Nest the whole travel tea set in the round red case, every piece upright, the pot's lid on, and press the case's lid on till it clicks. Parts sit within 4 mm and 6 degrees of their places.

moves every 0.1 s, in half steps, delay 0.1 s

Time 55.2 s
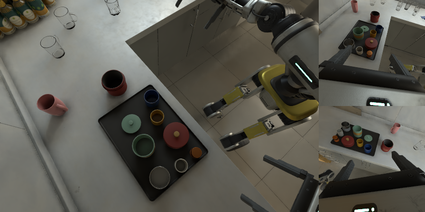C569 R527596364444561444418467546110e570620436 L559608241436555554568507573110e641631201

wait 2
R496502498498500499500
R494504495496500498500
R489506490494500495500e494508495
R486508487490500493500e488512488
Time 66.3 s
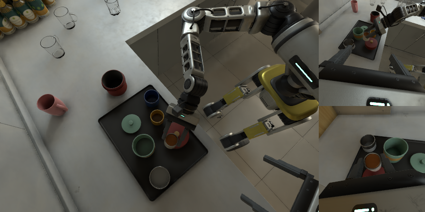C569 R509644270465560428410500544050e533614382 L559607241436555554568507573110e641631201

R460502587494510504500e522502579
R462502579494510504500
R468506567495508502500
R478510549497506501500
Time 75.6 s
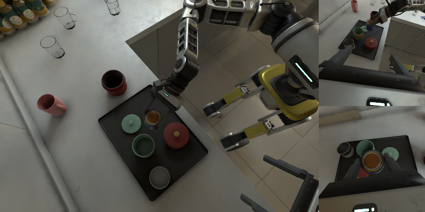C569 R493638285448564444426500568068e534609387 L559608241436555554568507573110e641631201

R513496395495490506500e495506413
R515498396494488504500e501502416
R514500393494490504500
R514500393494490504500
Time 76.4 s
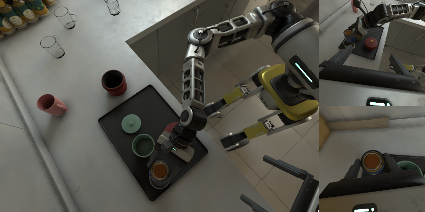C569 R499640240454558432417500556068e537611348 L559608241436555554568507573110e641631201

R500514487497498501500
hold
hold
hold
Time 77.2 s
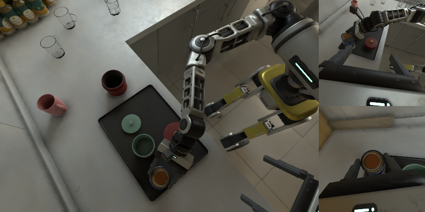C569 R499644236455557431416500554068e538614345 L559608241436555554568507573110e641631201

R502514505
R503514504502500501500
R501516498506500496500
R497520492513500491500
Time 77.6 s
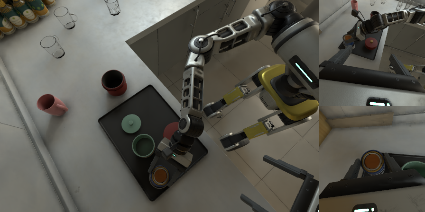C569 R499648238455557431416500554068e538616346 L559608241436555554568507573110e641631201

R495528491517500488500
R497536492516500490500
R498530495509500495500
R501520498
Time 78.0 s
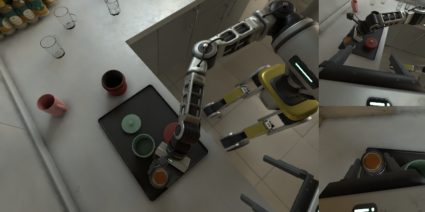C569 R499654236460568438416500554068e541615339 L559608241436555554568507573110e641631201

hold
hold
hold
hold
hold
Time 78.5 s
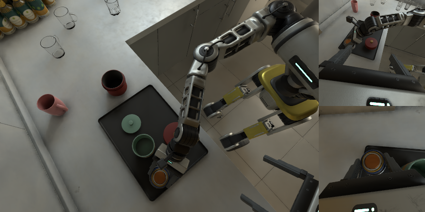C569 R499657236460568439416500554068e542616338 L559608241436555554568507573110e641631201

R499500502
R498504504500500500528
hold
hold
hold
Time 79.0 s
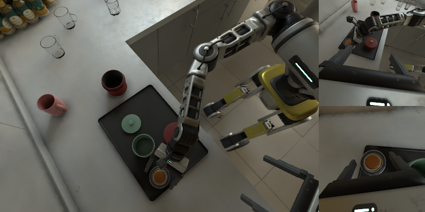C569 R498657236460568439416500554096e542616338 L559607241436555554568507573110e641631201

R499504502
R499510502496500503500
R500514500491500505500
R500510500493500505500
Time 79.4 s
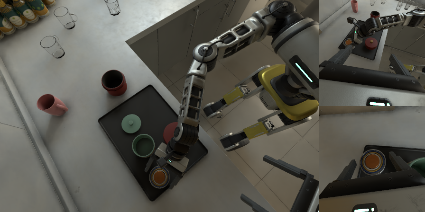C569 R498659236460567437416500554096e541617339 L559608241436555554568507573110e641631201

hold
R501500498500500500500
R500500500500500500470
R500500500500500500500
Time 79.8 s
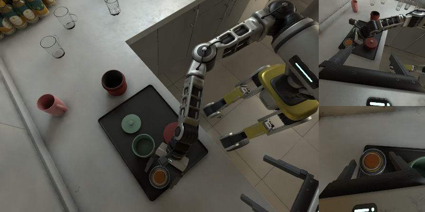C569 R499660236459565436416500554096e541619340 L559608241436555554568507573110e641631201

hold
hold
R500498500
R500482500
R499462502
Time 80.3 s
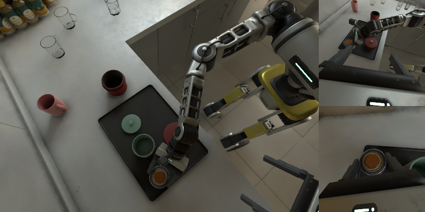C569 R499660236458565436416500554076e541619340 L559608241436555554568507573110e641631201

R498434508496500503500
R494418517494502504500e482460529
R483412534491502505500e476460544
R475420552491502505500e476468564
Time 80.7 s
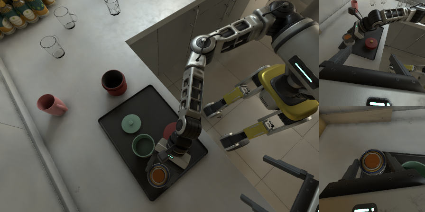C569 R497645239457562435417500555076e539613344 L559608241436555554568507573110e641631201

R461446570490502506500
R454474582490502506500
R454496580493502505500
R463502571493502505500
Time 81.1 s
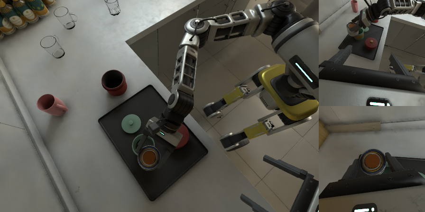C569 R489636255453556432418500557076e534609360 L559608241436555554568507573110e641631201

R475506552494502504500
R483510534496500503500
R492506516496500503500
hold
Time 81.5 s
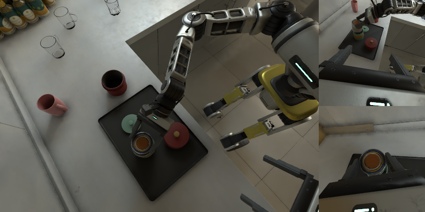C569 R483638265451552430418500557076e533612372 L559608241436555554568507573110e641631201

hold
hold
R499504502
R500510504
R501514507
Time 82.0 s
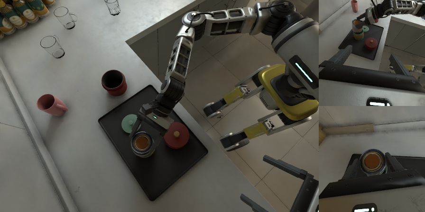C569 R483638265451552430418500557076e533613373 L559608241436555554568507573110e641631201

R504514506
R505516504
R503516504500500500500
R501516498507500495500
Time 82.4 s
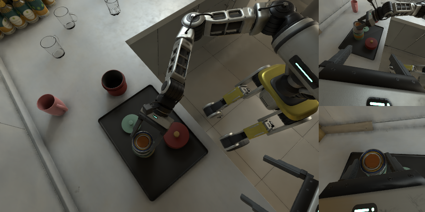C569 R484642267451552430418500557076e533615374 L559608241436555554568507573110e641631201

R496518494513500491500e497482474
R494530490516500490500e499486466
R495540491516500490500e501498465
R498536495510500494500e502502479
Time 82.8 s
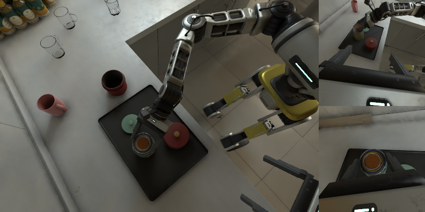C569 R483647265454560435418500557076e533613369 L559608241436555554568507573110e641631201

R498524499
R500510500
hold
hold
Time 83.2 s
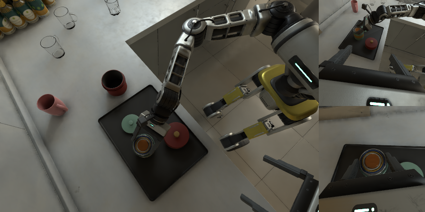C569 R483654265456565437418500557076e533614366 L559608241436555554568507573110e641631201

hold
R501500503
R500504504500500500531
hold
hold
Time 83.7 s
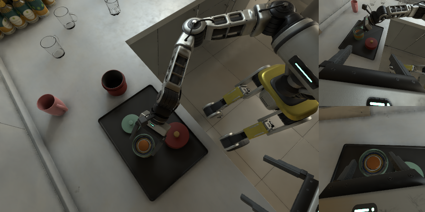C569 R483654265456564437418500557106e533614367 L559607241436555554568507573110e641631201

hold
R502504501
R500510500
R498516499
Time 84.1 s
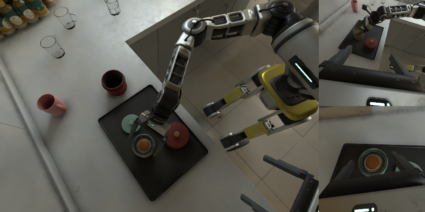C569 R483654265456564437418500557107e533615367 L559608241436555554568507573110e641631201

R499512497
hold
hold
R502500501501500498471
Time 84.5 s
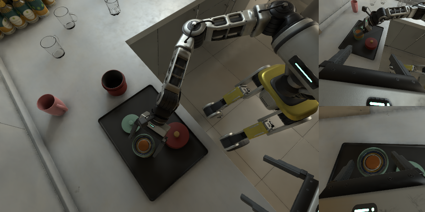C569 R483656265456565437418500557107e533616366 L559608241436555554568507573110e641631201

hold
hold
hold
R498496499
R498480499
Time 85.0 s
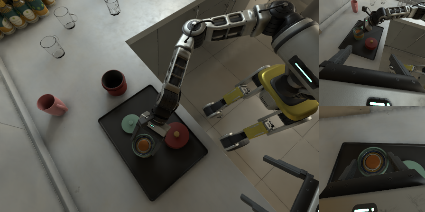C569 R483657265457565438418500557089e533616366 L559608241436555554568507573110e641631201

R499456502
R498422508496504503500
R492404521496510505500
R483408540496514505500
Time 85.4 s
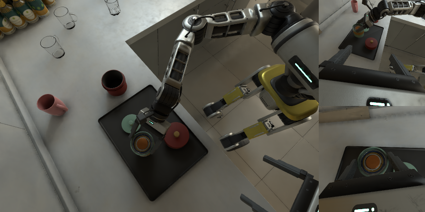C569 R482646266455565438419500559089e533612367 L559608241436555554568507573110e641631201

R470424561496516505500
R461450581493516505500
R455472594493518505500
R452490599495518506500e508496571
